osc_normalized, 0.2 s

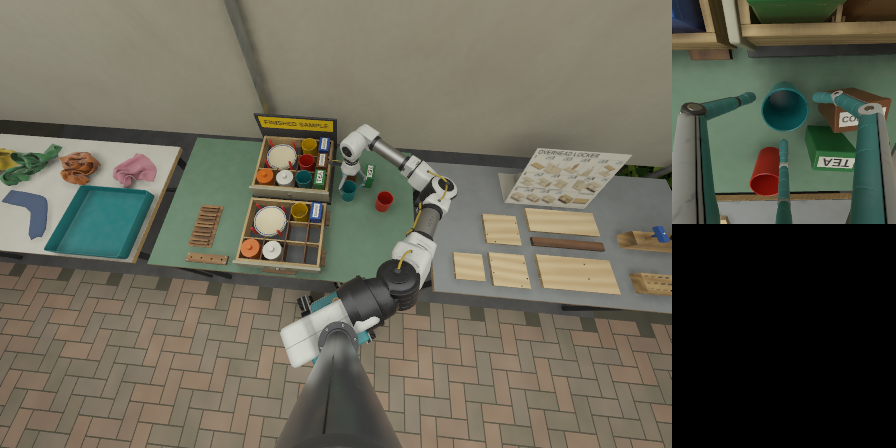R 538 -341 106, 0 0 -100, 46 -89 0, 97, tips 0 -55 200, 48 28 199, -47 27 200. Base. Camera 38 -26 1084, 33 -16 -93, -44 -90 0

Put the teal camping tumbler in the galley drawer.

[0.004, -0.003, -0.076, 0.000, 0.000, 0.000, -0.10, 0.000, 0.007, 0.000, -0.007, -0.006, 0.000, 0.007, -0.003, 0.000, 0.000, 0.000, 0.000]
